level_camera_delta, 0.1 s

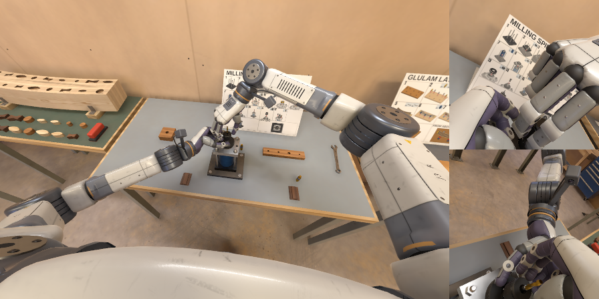R 9 435 408, -1 100 -1, -90 -1 -44, 38, tips 15 20 124, 24 73 125, 6 73 125, -10 40 66, -21 39 60. L 4 463 409, 95 29 7, 8 0 -100, 20, tips 15 -23 124, 15 -72 125, 6 -43 74, -10 -40 66, -21 -39 60. Camera 649, 0 79 61, 100 0 0

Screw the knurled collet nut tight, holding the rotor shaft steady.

R501500500500491499499t500500500i501500500m500500500r500500500l500500500 L500500500500500500501t499500501i500500500m500500500r500500500l500500500
